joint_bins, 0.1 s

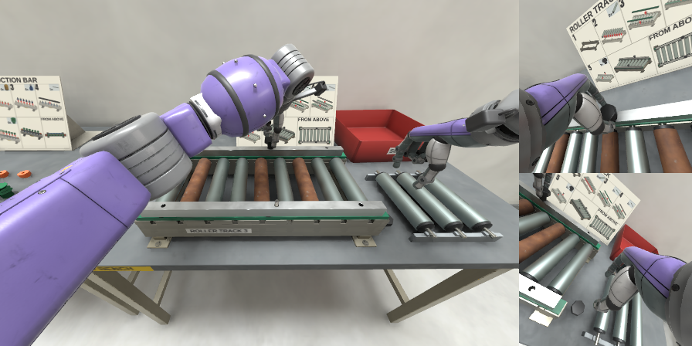R joints 135 81 -86 120 -104 73 -140, 500 -324 963, 0 0 -100, 100 1 0, 35, tips 15 12 124, 14 81 125, 6 44 74, -10 40 66. L joints 122 -2 -69 56 40 -95 71, 683 -33 946, 0 0 -100, -93 -38 0, 21, tips 15 -22 124, 15 -71 125, 7 -45 63, -10 -42 56. Torso joints 308. Base. Head 0 39. Camera 203 0 1200, 78 0 -63, 0 -100 0

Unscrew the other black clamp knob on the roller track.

128 128 128 128 128 128 128 94 128 128 128 128 128 128 128 128 128 128 128 128 128 128 128 128 128 128 128 59 127 139 130 126 117 130 128 128 128 128 128 128 128 128 128 128 128 128
